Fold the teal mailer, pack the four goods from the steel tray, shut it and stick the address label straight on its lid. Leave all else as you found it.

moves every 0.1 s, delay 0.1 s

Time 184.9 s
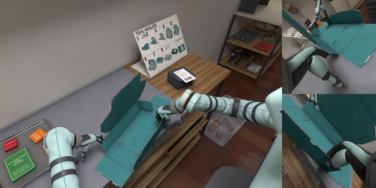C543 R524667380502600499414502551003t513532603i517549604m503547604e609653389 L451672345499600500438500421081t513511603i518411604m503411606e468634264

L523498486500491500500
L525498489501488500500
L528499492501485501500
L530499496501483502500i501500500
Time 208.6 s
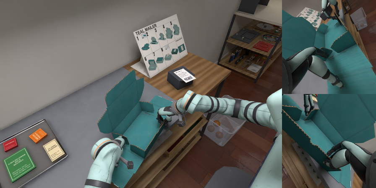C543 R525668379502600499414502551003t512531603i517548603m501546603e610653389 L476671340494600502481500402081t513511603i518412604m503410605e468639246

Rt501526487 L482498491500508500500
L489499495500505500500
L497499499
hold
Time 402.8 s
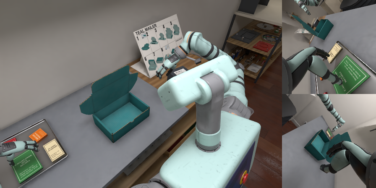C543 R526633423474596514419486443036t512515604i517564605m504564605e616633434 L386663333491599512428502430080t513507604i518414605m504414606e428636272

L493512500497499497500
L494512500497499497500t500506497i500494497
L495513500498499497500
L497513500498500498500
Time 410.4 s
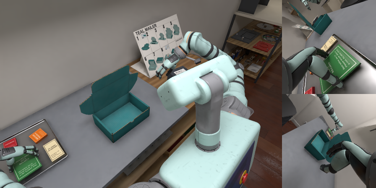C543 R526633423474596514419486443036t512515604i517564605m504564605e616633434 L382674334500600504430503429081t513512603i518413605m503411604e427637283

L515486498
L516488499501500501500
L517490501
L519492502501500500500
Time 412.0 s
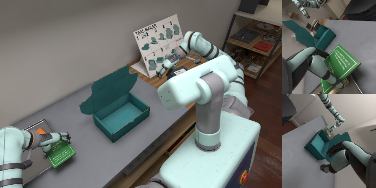C543 R526633423474596514419486443036t512515604i517564605m504564605e616633434 L419661342495600508430502428081t513512603i518414605m503412604e430637260

L528490507501500500500
L528490509501500500500
L527490511501500500500
L526492512501500500500
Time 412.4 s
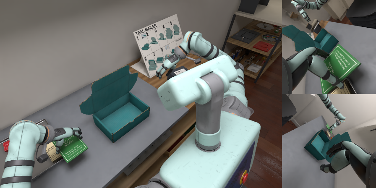C543 R526633423474596514419486443036t512515604i517564605m504564605e616633434 L431657346494599509431502428081t513512603i518414605m503412604e430636261

L524494514501500500500
L522496516501499501500
L521497518
L521497518502500500500
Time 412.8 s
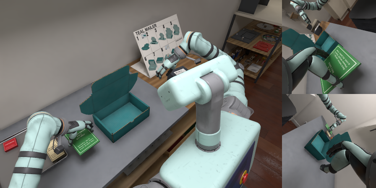C543 R526633423474596514419486443036t512515604i517564605m504564605e616633434 L441655353492599510431502427081t513512603i518414605m503412604e428636268

L521497519
L521497519501500501500
L522497519501500501500
L522496520
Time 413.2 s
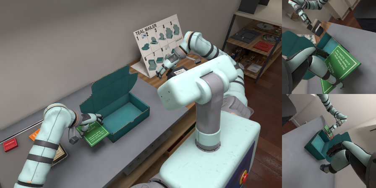C543 R526633423474596514419486443036t512515604i517564605m504564605e616633434 L450655362492599511431502427081t513512603i518414605m503412604e427637277

L521496520
L521498520501500501500t502489503i499511502
L521500520
L520500520
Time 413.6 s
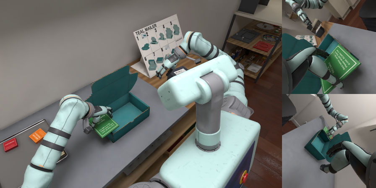C543 R526633423474596514419486443036t512515604i517564605m504564605e616633434 L459654372491599512431502427081t513512603i518414605m503412604e428637289

L519501521
L519503522
L516505520
L512506517
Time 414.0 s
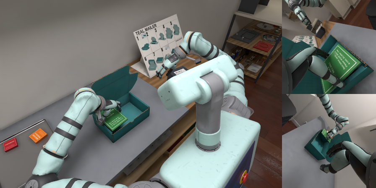C543 R526633423474596514419486443036t512515604i517564605m504564605e616633434 L468656382491599512431502428081t514512603i518414605m503412604e430638300

L507509512
L503512507t499489503
L501516504501500500500
L500520502
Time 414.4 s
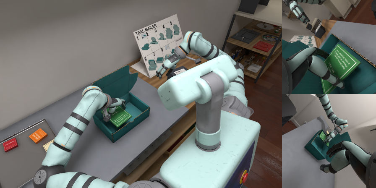C543 R526633423474596514419486443036t512515604i517564605m504564605e616633434 L470661388491599512431502427081t514512603i518414605m503412604e431643304

L500520499
L501518498e504519497
L501517498
L500515499
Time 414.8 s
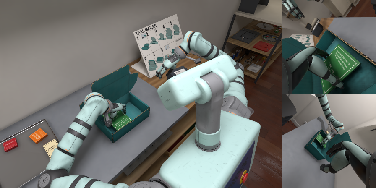C543 R526633423474596514419486443036t512515604i517564605m504564605e616633434 L470670388491599512431503428081t513512603i518414605m503412604e433650303

L500508499
L500502498
hold
hold
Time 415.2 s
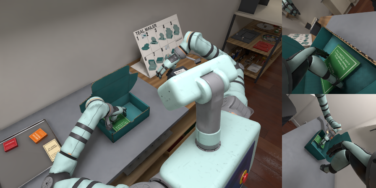C543 R526633423474596514419486443036t512515604i517564605m504564605e616633434 L470674388491599512431503428081t513512603i518414605m503412604e433652302

hold
hold
L500498499
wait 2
L500500499
L499502499500501500500
L499503500500501499500
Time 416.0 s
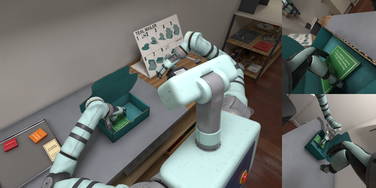C543 R526633423474596514419486443036t512515604i517564605m504564605e616633434 L470675388491599512431502428081t513512603i518414605m503412604e433652302

L499503500500501499500
L500503499
L500502499
L500501499499500500500
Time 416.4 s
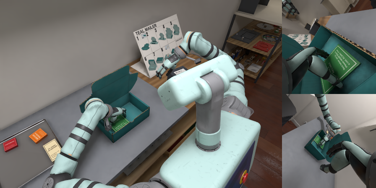C543 R526633423474596514419486443036t512515604i517564605m504564605e616633434 L470677388492599512430503429081t513512603i518414605m503412604e434653302

hold
hold
Lt500492502i500508502
Lt500497501i500503501
Lt500501500i500499500m500499500
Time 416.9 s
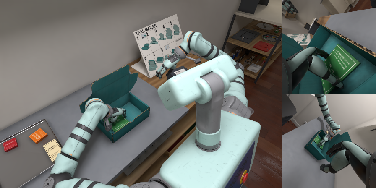C543 R526633423474596514419486443036t512515604i517564605m504564605e616633434 L469677388492599511430502429081t513512603i518414605m503412604e434653303

Lt500502499i500499500m500498500
Lt500502499i500499500m500497500
Lt500503498i500498499m500497499
Lt500505497i500494497m500494497
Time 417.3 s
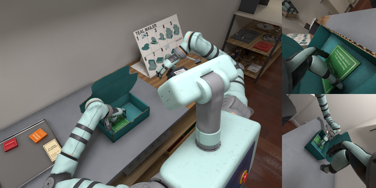C543 R526633423474596514419486443036t512515604i517564605m504564605e616633434 L470677388492599511430502429081t513515601i518412605m503409605e434653303

Lt500503498i500492496m500494497
Lt500501499i500492496m500496498
Lt500499500
Li500496497
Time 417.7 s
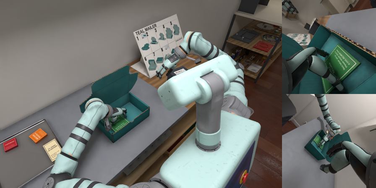C543 R526633423474596514419486443036t512515604i517564605m504564605e616633434 L469677388492599511430502429081t513518599i518408603m503404602e434653303

hold
hold
Li500497498
Li500497498
